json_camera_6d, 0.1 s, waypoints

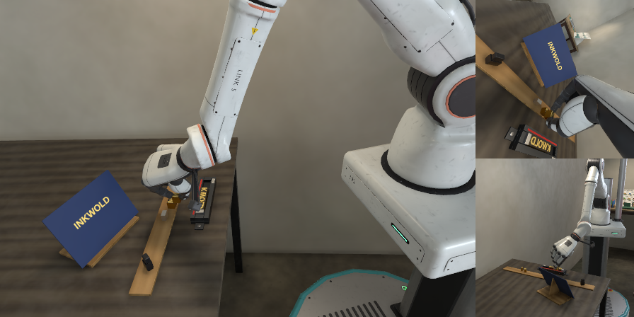R -165 95 915, 10 46 88, -98 -10 17, 4, tips 21 49 177, 23 86 178, 9 63 94, -14 58 83, -30 58 75. Camera 663, -5 -83 -56
{"arm": {"position": [-0.165, 0.095, 0.915], "rotation": [-0.167, 0.881, -0.443, -0.981, -0.102, 0.167], "gripper": 0.004, "thumb": [0.021, 0.049, 0.177], "index": [0.023, 0.086, 0.178], "middle": [0.009, 0.063, 0.094], "ring": [-0.014, 0.058, 0.083], "little": [-0.030, 0.058, 0.075]}}

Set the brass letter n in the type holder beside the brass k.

{"arm": {"position": [-0.133, 0.070, 0.950], "rotation": [-0.103, 0.888, -0.448, -0.992, -0.058, 0.113], "gripper": 0.000, "thumb": [0.023, 0.066, 0.171], "index": [0.025, 0.071, 0.173], "middle": [0.009, 0.063, 0.090], "ring": [-0.015, 0.059, 0.080], "little": [-0.030, 0.059, 0.073]}}
